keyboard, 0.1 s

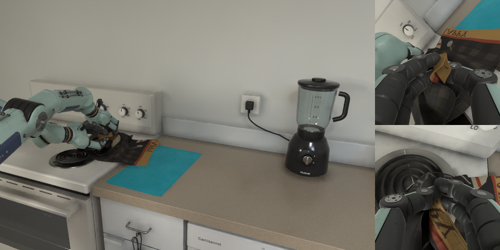R -360 485 1344, 24 70 67, 96 -10 -25, 0, tips 0 -5 173, 15 4 176, -15 8 177. L -351 455 1178, 50 34 79, 54 60 -60, 0, tips 0 10 176, 15 -4 177, -15 -6 178. Camera 569, 0 32 95, 100 -1 0

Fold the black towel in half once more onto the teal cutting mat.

R> d4 f3 L> d10 f1 w1 i1 e1 j2
